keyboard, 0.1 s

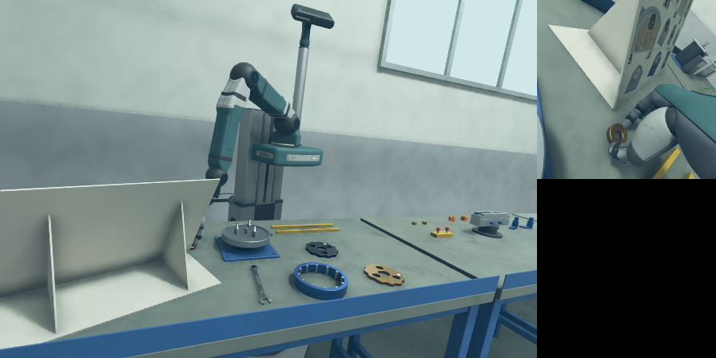R -212 389 847, 0 100 0, -57 0 -82, 15, tips 15 25 124, 15 67 125, 7 43 69. Base. Camera 404, 2 18 98, 100 -10 0

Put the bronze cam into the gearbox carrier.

> w1 k3 e6 l3 x15 thumb 0 -1 0 index 0 1 0 middle 0 0 -1
